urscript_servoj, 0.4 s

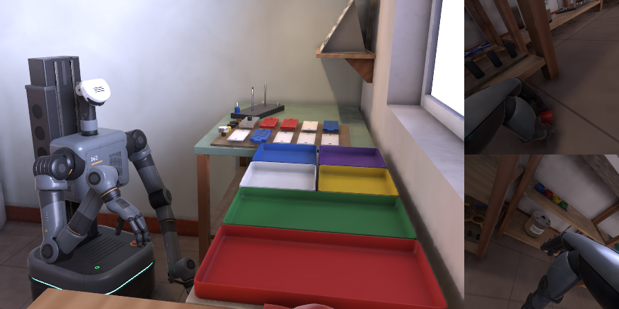R joints 11 18 -3 143 15 -115 20, 453 -247 520, 0 0 -100, 100 0 0, 96, tips 17 -13 122, 29 106 123, 6 107 125, -18 107 121. L joints 18 16 -63 46 -26 -9 98, 495 44 17, -4 -31 -95, -99 11 1, 12, tips 17 -25 125, 25 -63 125, 6 -44 75, -13 -40 67. Torso joints 145. Base. Camera 1394 -1301 1198, -45 85 -28, 88 47 0
servoj([0.1970, 0.3169, -0.0495, 2.5025, 0.2546, -2.0064, 0.3466]) # right
rq_move(0) # right
set_thumb([0.017, -0.013, 0.122]) # right
set_index([0.029, 0.106, 0.123]) # right
set_middle([0.006, 0.107, 0.125]) # right
set_ring([-0.018, 0.107, 0.121]) # right
servoj([0.3128, 0.2736, -1.0995, 0.8033, -0.4505, -0.1637, 1.7083]) # left
rq_move(222) # left
set_thumb([0.017, -0.025, 0.125]) # left
set_index([0.025, -0.063, 0.125]) # left
set_middle([0.006, -0.044, 0.075]) # left
set_ring([-0.013, -0.040, 0.067]) # left
set_torso([0.145])
set_base([0.000, 0.000, 0.0000])

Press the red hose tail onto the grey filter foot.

servoj([0.1984, 0.3169, -0.0490, 2.5027, 0.2553, -2.0081, 0.3468]) # right
servoj([0.3121, 0.2953, -1.1152, 0.8426, -0.4383, -0.1846, 1.7107]) # left
rq_move(255) # left
set_thumb([0.017, -0.034, 0.124]) # left
set_index([0.024, -0.056, 0.125]) # left
set_base([0.000, 0.000, 0.0001])
